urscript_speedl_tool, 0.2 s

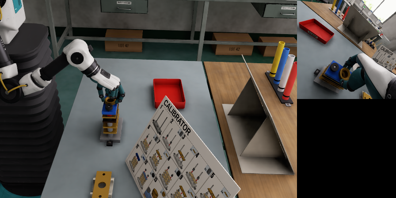R -126 720 996, 0 100 0, 100 0 -3, 36, tips 15 19 124, 24 70 126, 6 71 125, -10 40 60, -21 41 55. Base. Camera 1683, 2 58 81, 100 -3 0

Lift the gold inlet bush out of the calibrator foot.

speedl(in_tool([0.001, 0.001, -0.013, 0.00, 0.00, 0.00]), a=5)
rq_move(198)
set_thumb([0.000, 0.000, 0.000])
set_index([0.000, 0.000, 0.000])
set_middle([0.000, 0.000, 0.000])
set_ring([0.000, 0.005, -0.007])
set_little([-0.003, -0.001, -0.008])
set_base([0.000, 0.000, 0.00])
